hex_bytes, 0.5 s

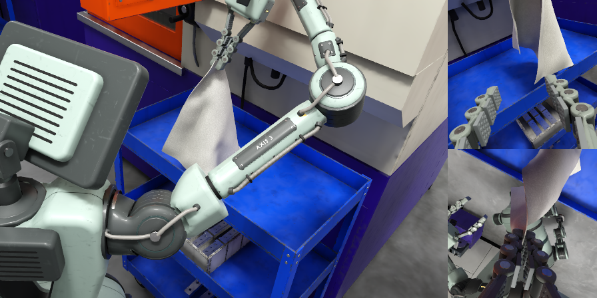R 27 371 817, -37 91 -18, 82 23 -53, 2. L -203 547 804, 89 34 31, 33 0 -94, 60. Camera 1450, 6 60 80, 100 -10 0

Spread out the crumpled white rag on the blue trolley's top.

80E80682686B7E18D6F3F8008008008008008007BD
